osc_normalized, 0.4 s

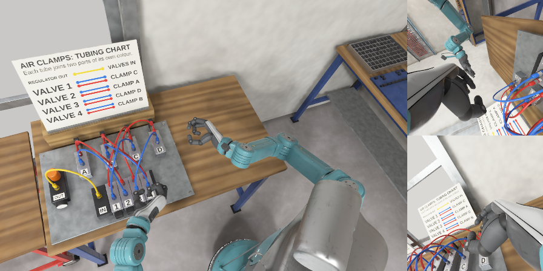R 629 0 266, 65 71 -29, 74 -67 4, 11, tips 18 28 106, 17 65 108, 6 43 74. L 560 232 272, 88 -31 -37, 31 95 -5, 11, tips 18 -28 106, 18 -65 107, 7 -43 74. Base. Camera 294 381 1125, 29 -42 -86, -69 -72 12

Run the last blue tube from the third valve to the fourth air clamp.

[-0.287, -0.014, 0.312, 0.000, 0.000, 0.000, 0.77, 0.000, 0.000, 0.000, 0.000, 0.000, 0.000, 0.000, 0.000, 0.000, -0.120, -0.042, 0.306, 0.000, 0.000, 0.000, 0.76, 0.000, 0.000, 0.000, 0.000, 0.000, 0.000, 0.000, 0.000, 0.000, 0.000, 0.000, 0.000]
